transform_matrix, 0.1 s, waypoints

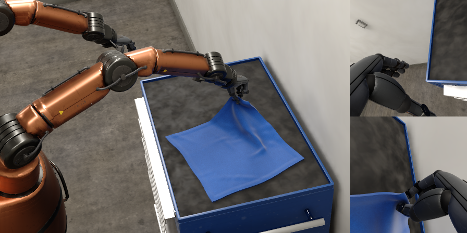R 655 -488 1053, -2 -14 -99, 100 -9 -1, 0, tips 12 32 104, 14 48 104, 5 38 54, -9 36 47. L 586 -101 1135, 0 0 -100, -100 0 0, 81, tips 13 10 103, 18 -89 104, 3 -89 105, -11 -90 102. Camera -613 -1213 2238, 60 47 -65, 55 -83 -10
right matrix: 0.084 0.996 -0.019 0.655 0.986 -0.086 -0.140 -0.488 -0.141 -0.007 -0.990 1.053; gripper: 0.000; thumb: 0.012 0.032 0.104; index: 0.014 0.048 0.104; middle: 0.005 0.038 0.054; ring: -0.009 0.036 0.047
left matrix: -0.001 -1.000 -0.001 0.586 -1.000 0.001 0.000 -0.101 0.000 0.001 -1.000 1.135; gripper: 0.081; thumb: 0.013 0.010 0.103; index: 0.018 -0.089 0.104; middle: 0.003 -0.089 0.105; ring: -0.011 -0.090 0.102

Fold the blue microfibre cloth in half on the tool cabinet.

right matrix: 0.299 0.954 -0.009 0.608 0.954 -0.299 -0.013 -0.455 -0.015 -0.005 -1.000 1.083; thumb: 0.014 0.037 0.102; index: 0.015 0.042 0.102; ring: -0.009 0.035 0.048
left matrix: -0.001 -1.000 0.000 0.586 -1.000 0.001 0.000 -0.101 0.000 0.000 -1.000 1.135
